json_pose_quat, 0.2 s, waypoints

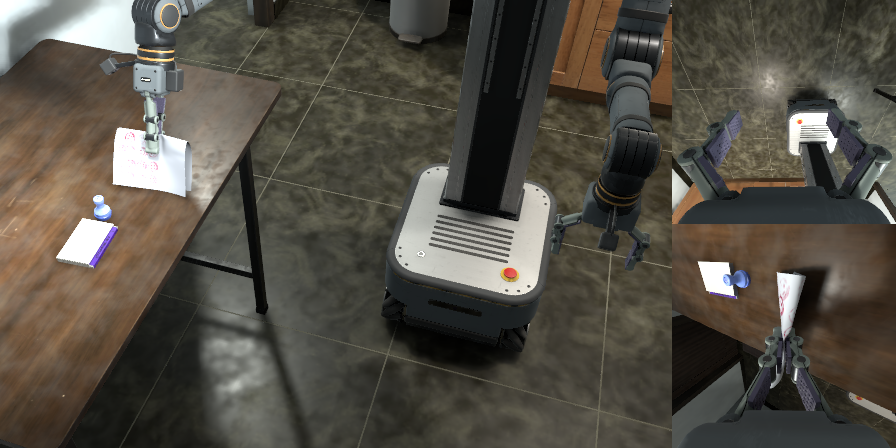R 544 -572 76, 46 4 -89, -88 -8 -46, 1. L 532 216 22, 0 0 -100, 0 -100 0, 106. Camera 1422 52 939, -66 -21 -72, -30 95 0
{"right": {"position": [0.544, -0.572, 0.076], "rotation": [0.177, -0.716, 0.655, -0.161], "gripper": 0.001}, "left": {"position": [0.532, 0.216, 0.022], "rotation": [0.001, -1.000, 0.000, 0.001], "gripper": 0.106}}

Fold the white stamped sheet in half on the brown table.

{"right": {"position": [0.524, -0.574, 0.051], "rotation": [0.205, -0.709, 0.649, -0.185], "gripper": 0.049}, "left": {"rotation": [0.000, -1.000, 0.000, 0.000]}}
